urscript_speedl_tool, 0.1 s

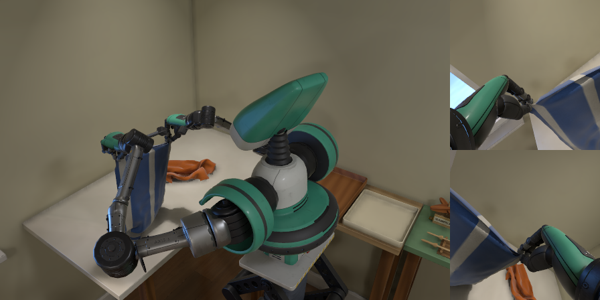R -214 737 1316, -34 91 24, -74 -42 52, 0, tips 13 39 123, 24 49 125, 6 43 123, -10 43 56, -22 42 51. L -361 695 1123, -30 91 29, 64 42 -64, 0, tips 15 -37 125, 25 -48 125, 7 -48 126, -10 -43 56, -22 -42 51. Base. Camera 1072, 0 51 86, 100 0 0

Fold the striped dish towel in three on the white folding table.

speedl(in_tool([0.005, 0.101, -0.141, -0.25, -0.02, -0.02]), a=5) # right
rq_move(255) # right
set_thumb([0.000, 0.000, 0.000]) # right
set_index([0.000, 0.000, 0.000]) # right
set_middle([0.000, 0.000, 0.000]) # right
set_ring([0.000, 0.000, 0.000]) # right
set_little([0.000, 0.000, 0.000]) # right
speedl(in_tool([-0.008, -0.095, -0.137, 0.24, 0.04, -0.03]), a=5) # left
rq_move(255) # left
set_thumb([0.000, 0.000, 0.000]) # left
set_index([0.000, 0.000, 0.000]) # left
set_middle([0.000, 0.000, 0.000]) # left
set_ring([0.000, 0.000, 0.000]) # left
set_little([0.000, 0.000, 0.000]) # left
set_base([0.000, 0.000, 0.00])
